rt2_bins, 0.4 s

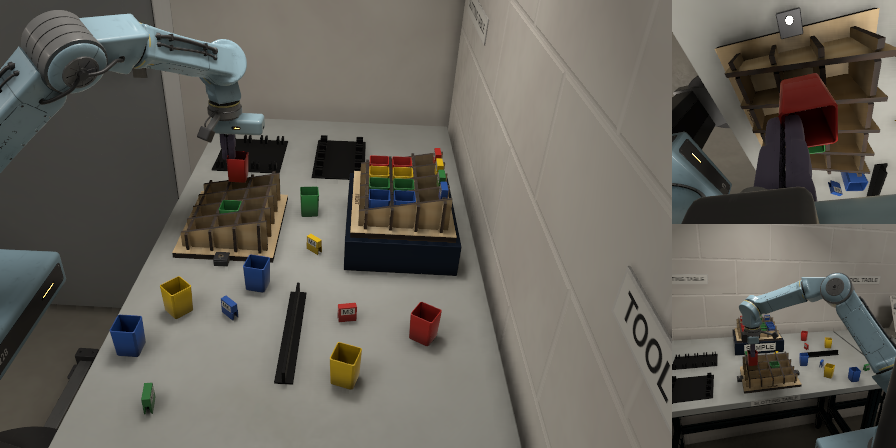R 515 371 136, 0 0 -100, 100 -1 0, 2. Base. Camera 782 -785 731, -2 83 -55, 100 4 2

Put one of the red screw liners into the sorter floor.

0 127 128 111 127 122 126 255 128 128 128
